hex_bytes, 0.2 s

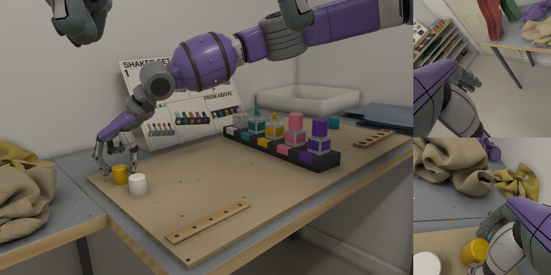R -216 275 674, 0 100 0, -100 0 6, 42, tips 15 18 124, 24 75 126, 6 75 125, -10 40 66. L -5 -13 188, 0 100 -1, 99 0 14, 96, tips 15 12 123, 21 -106 124, 4 -106 125, -13 -107 122. Base. Camera 318, -2 30 95, 100 5 0

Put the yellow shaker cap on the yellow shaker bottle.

8007FE809800800800D858018408018007AE8018007A4801800800800800800800800800800000800800800800800800800800800800800800800800800
